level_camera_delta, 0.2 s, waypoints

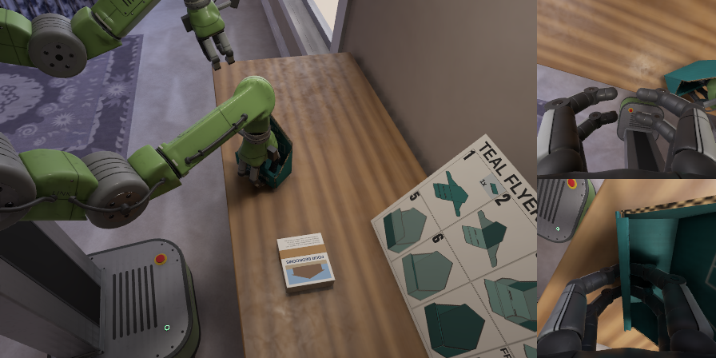R -13 643 533, 4 100 5, 65 -6 76, 3, tips 18 -9 143, 18 9 142, -18 10 142, -18 -9 143. L -117 453 748, 20 98 7, 43 -2 -90, 23, tips 19 19 130, 18 -19 130, -18 -19 131, -18 19 130. Base. Camera 1406, 1 78 63, 100 -1 0

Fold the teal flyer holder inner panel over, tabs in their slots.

R509500495500517500497t500521487i500471483m500469480r500534476 L500500500500500500501t500500501i500500501m500500499r500500499
